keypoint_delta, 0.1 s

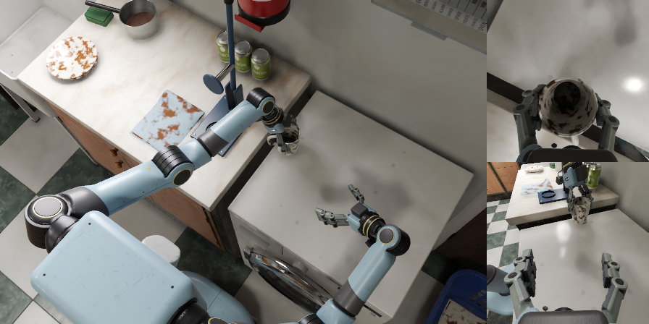R 178 1294 473, -54 50 67, 78 0 63, 104. L 62 1365 714, 39 92 -7, -19 1 -98, 78. Camera 1432, -6 90 42, 100 7 0

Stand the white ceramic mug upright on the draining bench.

R499499500497501497504501502 L486467501500499509500499488
